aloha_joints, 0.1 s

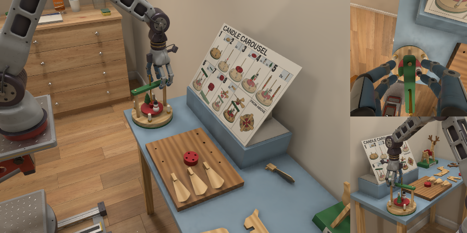R joints 5 27 102 0 51 71, 838 -44 159, 0 0 -100, 24 -97 0, 52, tips 18 -34 146, 18 34 146, -18 34 146, -18 -34 147. Torso joints 380. Base. Camera 508 -951 727, 32 72 -62, 91 -41 0
[0.082, 0.479, 1.778, 0.005, 0.887, 1.241, 0.42, 0.018, -0.034, 0.146, 0.018, 0.034, 0.146, -0.018, 0.034, 0.146, -0.018, -0.034, 0.147, 0.380, 0.000, 0.000, 0.000]

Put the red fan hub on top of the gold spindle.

[0.082, 0.476, 1.777, 0.005, 0.891, 1.241, 0.42, 0.018, -0.035, 0.146, 0.018, 0.035, 0.146, -0.018, 0.035, 0.146, -0.018, -0.035, 0.147, 0.380, 0.000, 0.000, 0.000]
